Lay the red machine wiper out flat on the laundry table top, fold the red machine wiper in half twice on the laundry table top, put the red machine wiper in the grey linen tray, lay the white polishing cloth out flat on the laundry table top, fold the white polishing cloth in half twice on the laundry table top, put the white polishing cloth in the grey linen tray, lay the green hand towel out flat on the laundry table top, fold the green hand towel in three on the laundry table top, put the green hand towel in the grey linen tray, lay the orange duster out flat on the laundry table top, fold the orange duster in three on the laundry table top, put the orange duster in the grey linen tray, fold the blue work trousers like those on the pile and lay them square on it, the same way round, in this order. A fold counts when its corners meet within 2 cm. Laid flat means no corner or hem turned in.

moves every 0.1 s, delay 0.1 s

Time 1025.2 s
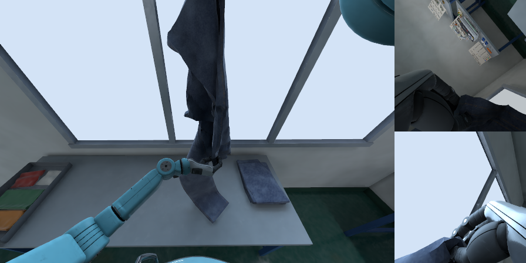C540 R508477359535561571550423540000t515540624i524553625m504552624e541488282 L520617344561514578421500562000t516457622i519443625m504444624e428606267 E500540

hold
hold
hold
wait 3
R508505501500498501500 L497490500495500495500
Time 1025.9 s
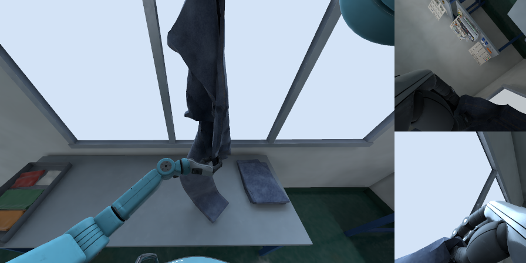C540 R508477359535561571550423540000t515540624i524553625m504552624e541488282 L520617344561514578421500562000t516457622i519443625m504444624e428606267 E500540

R516512502499496501500 L493480500490499490500
R522515503499495501500 L492475500488498488500
R522514502499495501500 L493475500487499488500e493500499
R521514501498495501500 L492475500487499488500e493499500
